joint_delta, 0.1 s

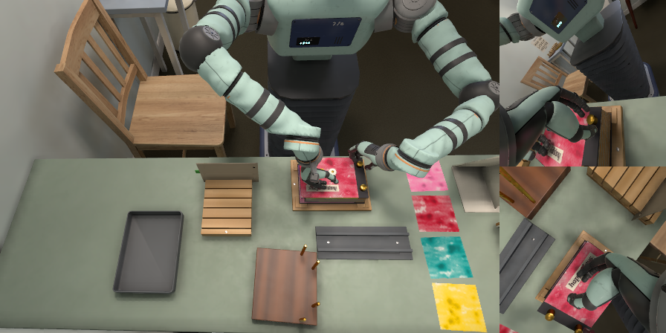R joints 125 45 -115 97 135 -48 173, 549 1 96, 17 81 -56, -13 -55 -83, 31, tips 13 18 104, 20 62 105, 5 62 105. L joints 80 47 -53 89 151 -114 -42, 482 101 84, 0 0 -100, 74 67 0, 24, tips 13 -21 104, 20 -58 105, 5 -58 105. Torso joints 152. Base. Camera 892 -164 883, -45 -6 -89, -2 100 -5

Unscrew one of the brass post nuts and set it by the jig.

R500500500500500500500504t500498500i500502500m500502500 L500500500500500500500502t500501500i500499500m500500500 B500500500
